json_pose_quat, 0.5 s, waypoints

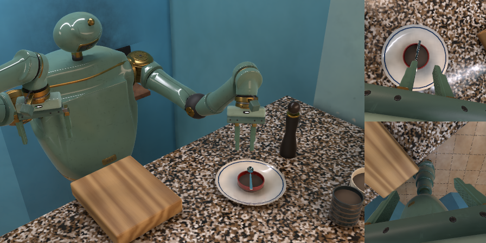R 305 -249 234, 0 0 -100, -42 -91 0, 110. L 604 231 134, 29 -29 -91, -71 -71 0, 32. Camera 1272 -524 851, -67 52 -53, 63 78 -3
{"right": {"position": [0.305, -0.249, 0.234], "rotation": [0.001, 0.976, -0.216, 0.000], "gripper": 0.110}, "left": {"position": [0.604, 0.231, 0.134], "rotation": [0.079, 0.904, -0.374, 0.194], "gripper": 0.032}}

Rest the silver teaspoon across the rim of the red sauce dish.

{"done": true}
